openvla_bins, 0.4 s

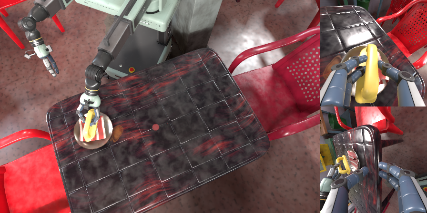R -537 -172 1140, 27 82 51, -31 -42 85, 22, tips 0 -20 146, 12 19 147, -12 19 147. L -344 69 1064, -26 87 43, -97 -24 -10, 14, tips 0 15 144, 12 -21 147, -12 -11 145. Camera 1860, 0 -34 -94

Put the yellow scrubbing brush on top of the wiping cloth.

128 128 128 128 128 128 46 128 128 128 128 128 128 128 128 128 123 130 130 114 102 93 0 128 128 128 128 128 128 128 128 128
